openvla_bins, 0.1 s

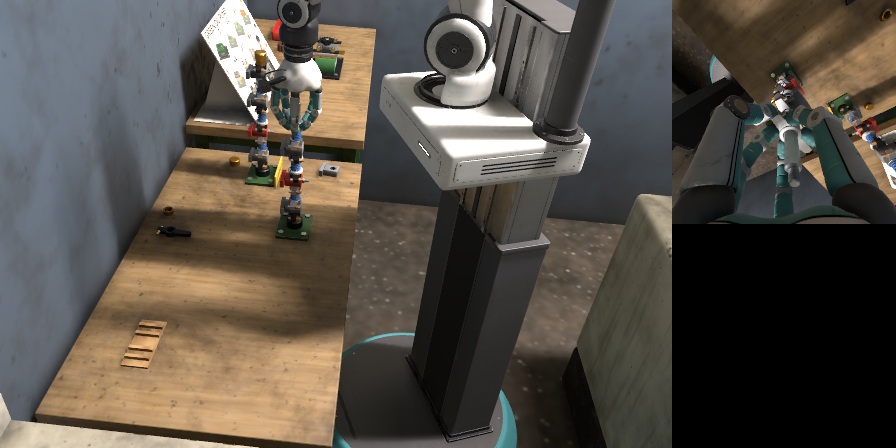R -85 -221 1364, -5 80 60, 6 -59 80, 40, tips 0 -28 146, 16 -5 147, 17 23 146, -15 22 146, -12 -4 147. Base. Camera 937, 6 -80 -60

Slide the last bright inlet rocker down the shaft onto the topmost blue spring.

128 127 128 128 128 128 64 128 126 129 130 128 129 129 130 129 127 130 129 126 128 129 128 128 128
